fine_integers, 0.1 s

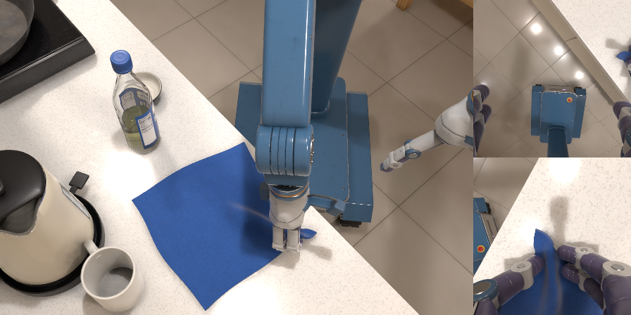R 671 -104 20, 11 18 -98, 98 -21 7, 16, tips 0 -17 146, 12 13 147, -12 18 147. L 618 87 189, 0 0 -100, 1 -100 0, 126, tips 0 75 145, 12 -74 147, -12 -74 147. Camera 967 -190 765, -50 -3 -86, -9 100 2
67065,-10388,1987,-23721,-19264,-2994,1574,0,-1736,14558,1152,1345,14680,-1152,1752,14688,61798,8700,18899,-31373,-200,-21,12610,0,7514,14545,1151,-7406,14654,-1152,-7407,14654

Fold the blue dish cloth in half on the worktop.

67076,-10413,1445,-23690,-19218,-2918,654,0,-1236,14558,1152,845,14680,-1151,1152,14688,61914,8684,18825,-31372,-197,0,12610,0,7514,14545,1152,-7407,14654,-1152,-7407,14654
